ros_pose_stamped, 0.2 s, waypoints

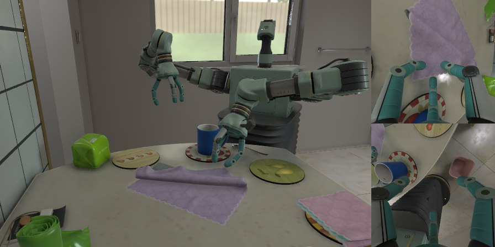R 410 -261 170, 10 23 -97, -63 -74 -23, 105, tips 0 -61 147, 53 30 146, -52 30 147. L 578 38 48, 60 -13 -79, 77 -17 61, 36, tips 0 26 147, 22 -13 147, -23 -13 147. Camera 1248 338 393, -81 -51 -30, -53 85 -1
right_pose: {position: {x: 0.4096, y: -0.2605, z: 0.1697}, orientation: {x: -0.932, y: 0.340, z: -0.007, w: 0.124}}
right_gripper: {position: 0.1053}
right_thumb: {thumb_x: 0.0000, thumb_y: -0.0609, thumb_z: 0.1467}
right_index: {index_x: 0.0527, index_y: 0.0301, index_z: 0.1464}
right_middle: {middle_x: -0.0522, middle_y: 0.0303, middle_z: 0.1468}
left_pose: {position: {x: 0.5782, y: 0.0381, z: 0.0477}, orientation: {x: 0.738, y: 0.593, z: 0.202, w: 0.252}}
left_gripper: {position: 0.0361}
left_thumb: {thumb_x: 0.0000, thumb_y: 0.0262, thumb_z: 0.1469}
left_index: {index_x: 0.0220, index_y: -0.0130, index_z: 0.1467}
left_middle: {middle_x: -0.0227, middle_y: -0.0132, middle_z: 0.1467}

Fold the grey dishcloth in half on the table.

right_pose: {position: {x: 0.4096, y: -0.2606, z: 0.1697}, orientation: {x: -0.932, y: 0.340, z: -0.007, w: 0.123}}
right_thumb: {thumb_x: 0.0000, thumb_y: -0.0608, thumb_z: 0.1467}
right_index: {index_x: 0.0528, index_y: 0.0300, index_z: 0.1461}
right_middle: {middle_x: -0.0531, middle_y: 0.0310, middle_z: 0.1467}
left_pose: {position: {x: 0.5795, y: 0.0384, z: 0.0461}, orientation: {x: 0.737, y: 0.592, z: 0.203, w: 0.255}}
left_thumb: {thumb_x: 0.0000, thumb_y: 0.0263, thumb_z: 0.1469}
left_index: {index_x: 0.0216, index_y: -0.0122, index_z: 0.1461}
left_middle: {middle_x: -0.0229, middle_y: -0.0132, middle_z: 0.1466}
